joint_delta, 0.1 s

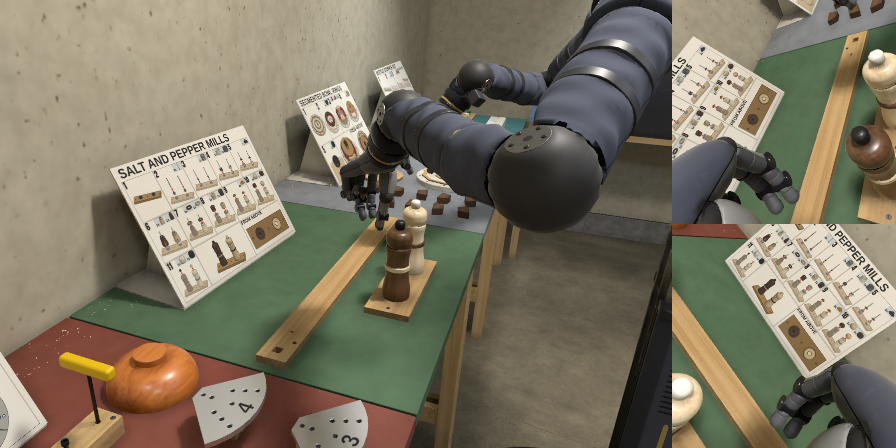R joints 30 46 -55 130 27 -74 43, 425 -121 221, 0 0 -100, 91 42 0, 30, tips 15 25 124, 23 70 125, 7 69 125, -10 40 66, -21 39 60. L joints 22 65 -43 128 53 -54 12, 413 202 225, 0 0 -100, -74 68 0, 31, tips 15 -24 125, 24 -69 125, 6 -70 125, -10 -41 66, -22 -39 60. Torso joints 885. Base. Camera 120 1014 579, 38 -84 -39, -91 -41 2

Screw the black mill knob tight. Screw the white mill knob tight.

R520503485485554546417500t500500500i500500500m500500500r500500500l500500499 L500501500500501501499499t500500500i500500500m500500500r500500500l500500500 B500500500
